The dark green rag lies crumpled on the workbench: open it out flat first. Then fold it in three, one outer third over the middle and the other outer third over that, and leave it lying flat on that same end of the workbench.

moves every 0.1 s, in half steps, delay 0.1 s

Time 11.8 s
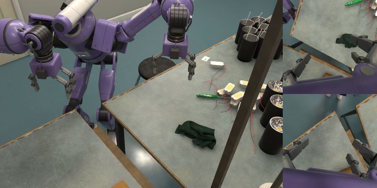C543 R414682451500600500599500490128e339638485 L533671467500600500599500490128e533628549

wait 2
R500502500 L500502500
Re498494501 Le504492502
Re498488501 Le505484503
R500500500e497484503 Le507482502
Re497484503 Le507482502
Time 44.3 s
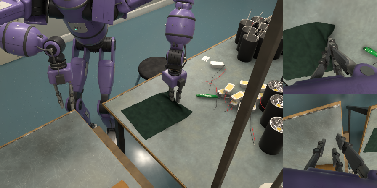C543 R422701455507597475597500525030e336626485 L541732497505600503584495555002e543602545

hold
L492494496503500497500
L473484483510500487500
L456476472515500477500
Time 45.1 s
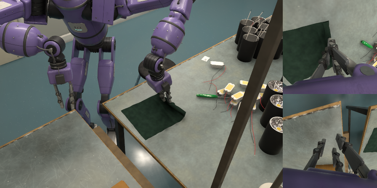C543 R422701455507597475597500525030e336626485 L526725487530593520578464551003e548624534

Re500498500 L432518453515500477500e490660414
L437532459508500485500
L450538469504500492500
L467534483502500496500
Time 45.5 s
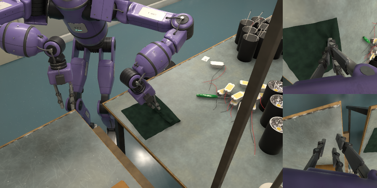C543 R422701455507597475597500525030e336626485 L513730478541587527572451548003e545652518

L484518493
hold
hold
L500500500
hold
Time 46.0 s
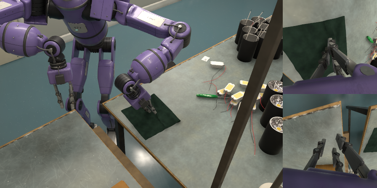C543 R422701455507597475597500525030e336626485 L511733477542587527572450548003e543655516

L508490504497500505500
L521478509495500512500
L530478517490500516500
L535490523487500522500
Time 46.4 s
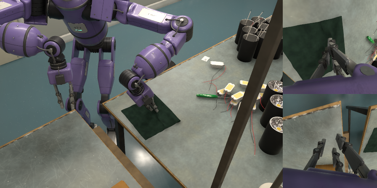C543 R422701455507597475597500525030e336626485 L515729479535591523575458550003e547645523

L534504521485500523500
L527512517485500523500
L512518508487500522500
L499520498489500517500
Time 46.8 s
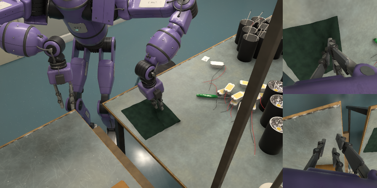C543 R422701455507597475597500525030e336626485 L520732483520597513581477554003e549626533

L487514490493500511500
R500500500 L477506485
L473502483
L472500482498500501500
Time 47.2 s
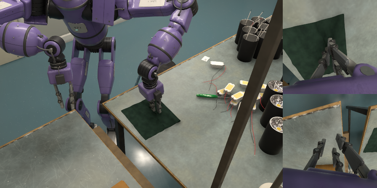C543 R422701455507597475597500525030e336626485 L516734480515598510582482554003e549629532

L477492482497500503500
L483482489497500505500
L486472493495500509500
L489464493493500511500
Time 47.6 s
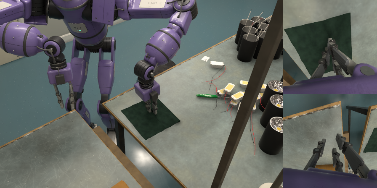C543 R422701455507597475597500525030e336626485 L511730477511599507583487555003e549628532

L493472495495500507500
hold
hold
hold
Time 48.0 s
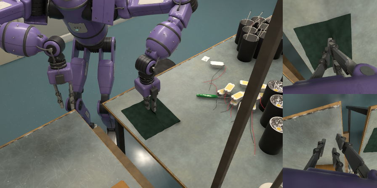C543 R422701455507597475597500525030e336626485 L510726476508600505583491555003e548624534

hold
L497500497500516503533
L495500494500534503500
L493498488500550503500
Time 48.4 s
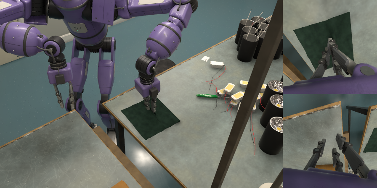C543 R422701455507597475597500525030e336626485 L510726476507600504589492544003e548624534

L489498483501564504500
L487498482501572504500
L487500482501574504500
L487500482501576504500
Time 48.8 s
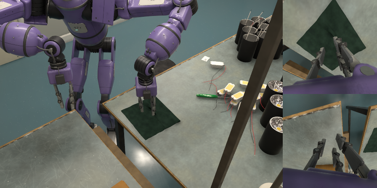C543 R422701455507597475597500525030e336626485 L507726472505600501600495492036e549627532

L487498482501576504500
L487498482501576504500
L486498483501576504500
L487500482500576503500
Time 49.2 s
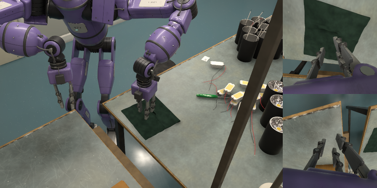C543 R422701455507597475597500525030e336626485 L504726468502600500578499437036e549631531

L489500483500576503500
L489502483503576503500
L487502482503574500500
L487504482502574499500e495528478
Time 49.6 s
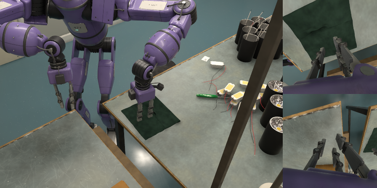C543 R422701455507597475597500525030e336626485 L502726464500600501530501405036e549637528

L487504482502576499500
L487504482502576499500
L487508485503576500500
L489504481503576500500
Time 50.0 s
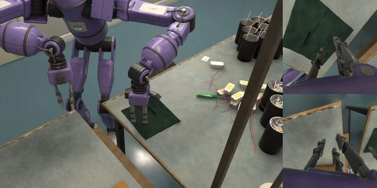C543 R422701455507597475597500525030e336625485 L499727460502600502472503404036e547643523

L487502482502574499500
L487502485502570499500
L491504486502564499500
L493504488502550499500
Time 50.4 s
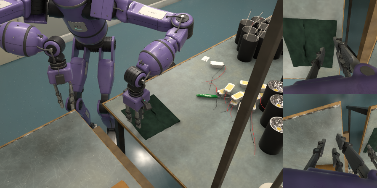C543 R422701455507597475597500525030e336625485 L497728456504600503426504433036e545648519

L495502494502532499500
L497500497500516500500
hold
L500500500
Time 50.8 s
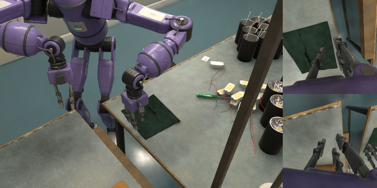C543 R422701455507597475597500525030e336625485 L496728455504600503417505445036e545649518

hold
L500504500
L501520502
L504538502
L503538500
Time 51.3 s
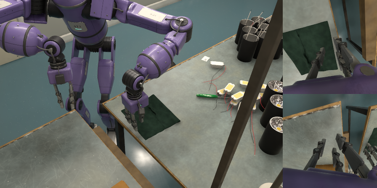C543 R422701455507597475597500525030e336625485 L496733456504600503417505445036e545651518

L500528500
L498514501
hold
hold
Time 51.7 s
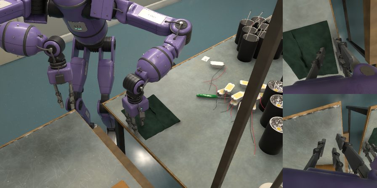C543 R422701456507597475597500525030e336625485 L496735455504600502417505445035e544653518

L500506503502500499465
hold
hold
hold
hold
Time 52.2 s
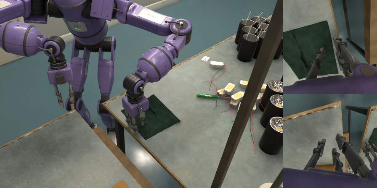C543 R422701455507597475597500525030e336625485 L496735455504600502417504445032e544653518

hold
hold
hold
hold
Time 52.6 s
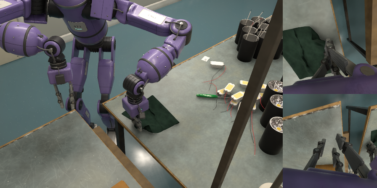C543 R422701455507597475597500525030e336625485 L496736456504600503417505445000e544653518

hold
hold
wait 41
L509490505497500505500
L517482511493500511500
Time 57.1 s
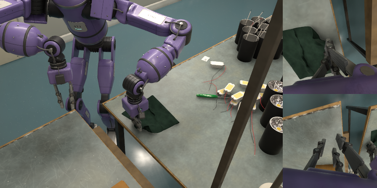C543 R422701455507597475597500525030e336625485 L496736456504600503417505445000e545652519

L519478513492500512500
L516482510493500511500
L509490505
hold
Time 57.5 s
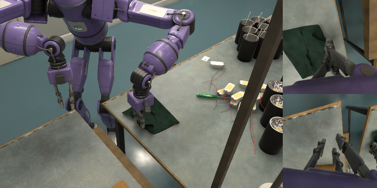C543 R422701455507597475597500525030e336625485 L500732458496600497417495445000e548643525

hold
L500500500498500501500
hold
hold
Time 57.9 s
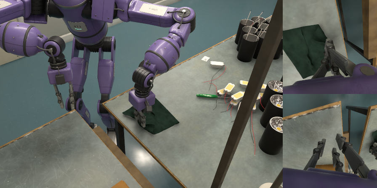C543 R422701455507597475597500525030e336625485 L500732458495600497417494445000e548642526

hold
hold
L519492513495504509500
L535482526488508520500
L541476533487510524500
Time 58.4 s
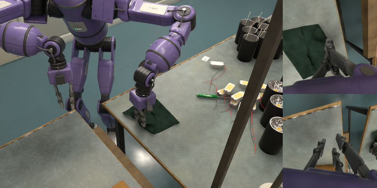C543 R422701455507597475597500525030e336625485 L503731460490599494416489447000e550632531

L544478534486510527500
L549484530485506526500
L553488529487504522500
L547492525490504516500e490470529
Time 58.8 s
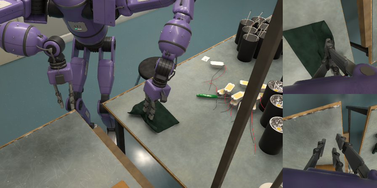C543 R422701455507597475597500525030e336625485 L513727468472595485417468454000e545610538

L537494519492502512500e504500533
L521496516495502509500e509508529
L511498507497502505500
hold
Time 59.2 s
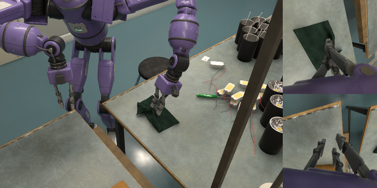C543 R422701455507597475597500525030e336626485 L520725472463591480420458458000e546610544

L500502500
hold
L497500500502500499500
L485496492505500493500
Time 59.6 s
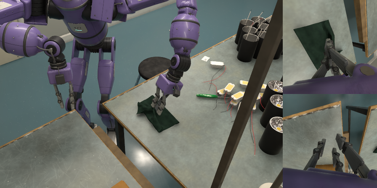C543 R422701455507597475597500525030e336626485 L520726472463591480420458458000e546610544

L468490480510498484500
L452484467515496477500
L440484459517496470500
L439492455517498467500
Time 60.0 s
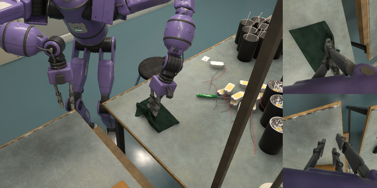C543 R422701455507597475597500525030e336626485 L511723467475596488416473454000e547615537

L440506454515500469500
L443518454514502470500
L443528457512504471500
L452530467510504478500e464596423
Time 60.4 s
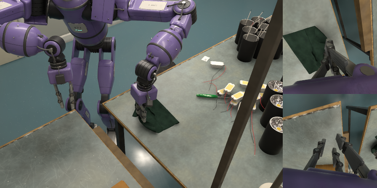C543 R422701455507597475597500525030e336626485 L499725456498600499412498452000e546646521

L468530480507502486500
L484520493502500493500
R501500502
L500500500
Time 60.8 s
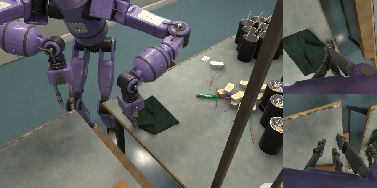C543 R422701455507597475597500524030e336626485 L493730453508600504412509453000e542654513

hold
hold
L498500501
R500500500
L500500500
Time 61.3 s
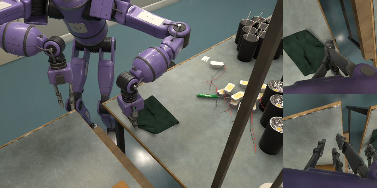C543 R422701455507597475597500525030e336626485 L492730453508600504412508453000e542654513

hold
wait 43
L521486503500500503500
L546474508498500507500
L564480511496500508500
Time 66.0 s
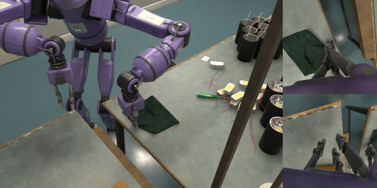C543 R422701455507597475597500525030e336626485 L496728453506600503412507453000e545649517

L575494515495500507500
L578508513495500507500
L573518512497500505500
L552526509
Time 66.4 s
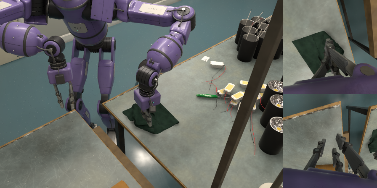C543 R422701455507597475597500525030e336626485 L512728456501600500412501453000e549637527

L528532505
L511532501
L500526497
L489514483500500500500
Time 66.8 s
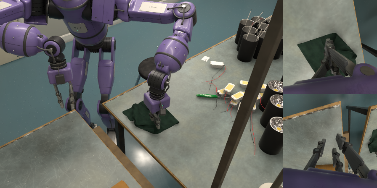C543 R422701455507597475597500525030e336626485 L518734457500600500412500453000e549639528

L478504471
L473498462
L472500461
L472500461
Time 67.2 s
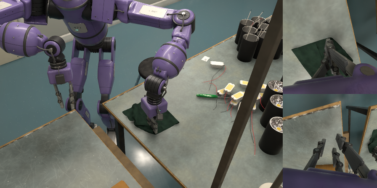C543 R422701455507597475597500525030e336626485 L513735450500600500412500453000e547648522

L473500462
L473500462
L473500462
L473500462
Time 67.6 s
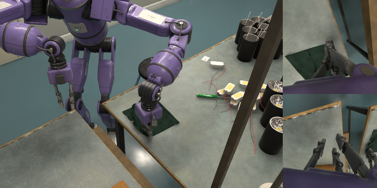C543 R422701455507597475597500525030e336626485 L507736442500600500412500453000e543656515

L473498465e476516465
L477488472
L482476484
L489468499
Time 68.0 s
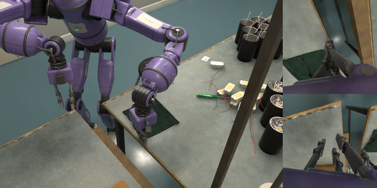C543 R422701455507597475597500525030e336626485 L502734435500600500412500453000e539658509

L491468505
L495480504
hold
hold
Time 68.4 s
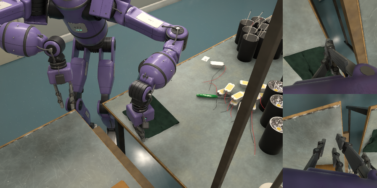C543 R422701455507597475597500525030e336626485 L500728435500600500412500453000e539656510

hold
hold
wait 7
L495498519502498499536
L491498539502494499500
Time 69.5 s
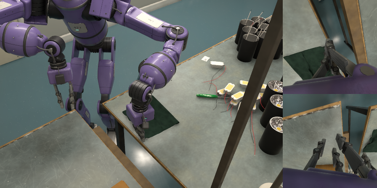C543 R422701455507597475597500525030e336626485 L500728436500600500412500453000e540655510

L489498549502492496500
L488496552502492496500
L488498552503494497500
L488498552503494497500
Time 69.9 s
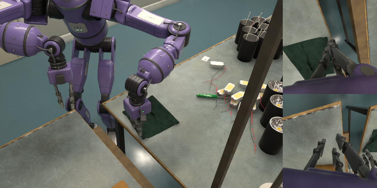C543 R422701455507597475597500525030e336626485 L497728447503600501414503448021e543651515

L489498546503494497500
L491498536502494499500
L495500519
hold
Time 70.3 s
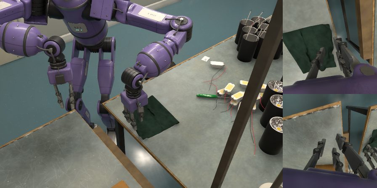C543 R422701455507597475597500525030e336626485 L495727456505600502417505445036e545648518

L500500500503500500500
hold
hold
L502516499500506500500
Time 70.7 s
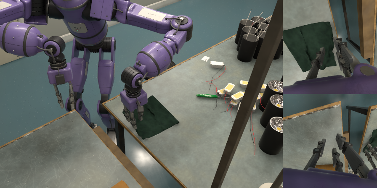C543 R422701455507597475597500525030e336626485 L495727456504600503417505445036e545649518

L500532497500512500500
L499534498500512500500
L502526499500508500500
L500520500500504500500
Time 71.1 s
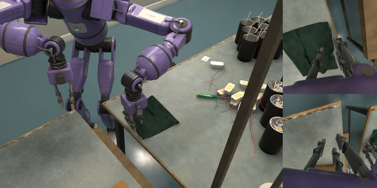C543 R422701455507597475597500525030e336626485 L495733456505600503413505451036e544652517

L500516500
L500510500
hold
L503506500500500500500
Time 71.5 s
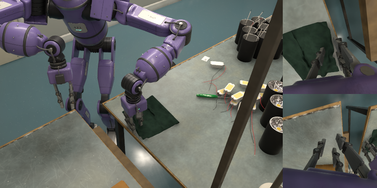C543 R422701456507596475597500525030e336626485 L495735456505600502412505452036e544653517

hold
L502506499500500500470
hold
hold
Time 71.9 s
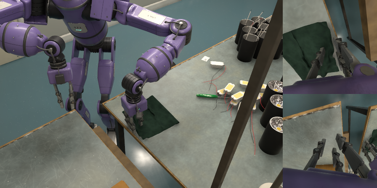C543 R422701456507597475597500525030e336626485 L495735456504600502412504452036e544653518

L503506500500500497500
hold
hold
hold
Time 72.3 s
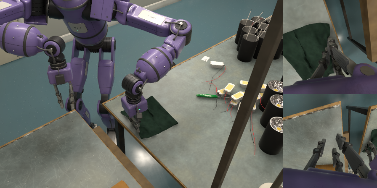C543 R422701455507597475597500525030e336626485 L495736456505600502412505452002e544653517

hold
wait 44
L508490506497496505500
L515480511493494511500
L519478513493494514500
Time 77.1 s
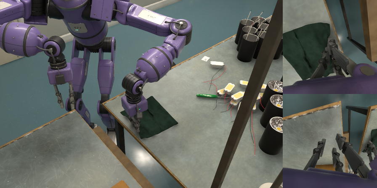C543 R422701455507597475597500525030e336626485 L496735456502600500413502450002e546649521

L516482513495494512500
L508490506
hold
L502500499
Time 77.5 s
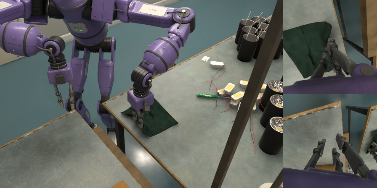C543 R422701455507597475597500525030e336626485 L499732459495600497415495448002e548643525

hold
hold
hold
hold
L516488513495498509500
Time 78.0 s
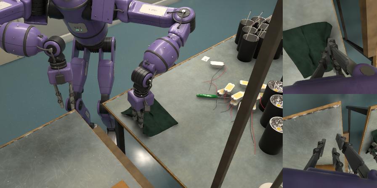C543 R422701455507597475597500525030e336626485 L499732458496600497415495448002e548643525

L535474526489496517500
L545464532487496522500
L547466534487496524500
L553476532485496523500
